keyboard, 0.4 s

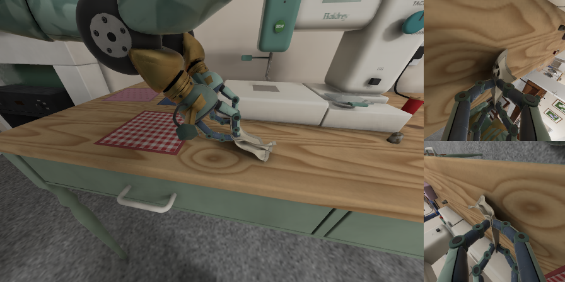R 29 122 193, 65 74 15, -76 64 11, 0, tips 0 -10 97, 0 1 97. L 37 122 250, 58 75 -32, 76 -64 -11, 0, tips 0 7 96, 0 -3 95. Camera 166, 0 56 83, 100 0 0

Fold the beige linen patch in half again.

R> a27 f24 w4 x1 L> a27 f24 w4
